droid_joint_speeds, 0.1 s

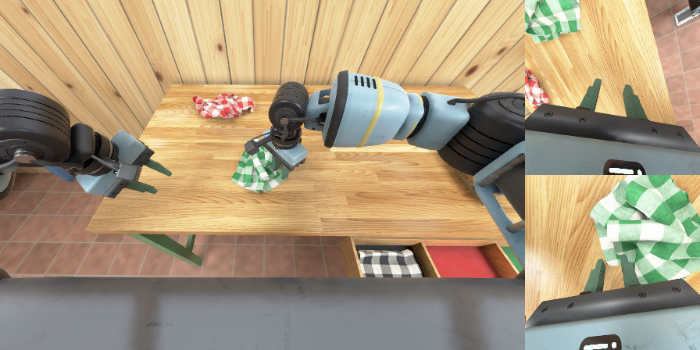R joints 118 20 -94 94 -93 85 -53, 505 -52 839, 0 0 -100, 79 61 0, 28. L joints 113 69 -79 135 -98 77 -63, 426 244 910, 26 -21 -94, -73 59 -34, 40. Torso joints 360. Base. Head 0 55. Camera 202 0 1250, 57 0 -82, 0 -100 0

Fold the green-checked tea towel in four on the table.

[0.00, -0.01, 0.00, 0.01, 0.00, 0.00, 0.01, 0.74, 0.00, 0.03, 0.01, 0.01, 0.01, -0.01, -0.02, 0.64, 0.000, 0.000, 0.000, 0.00, 0.00, 0.00]
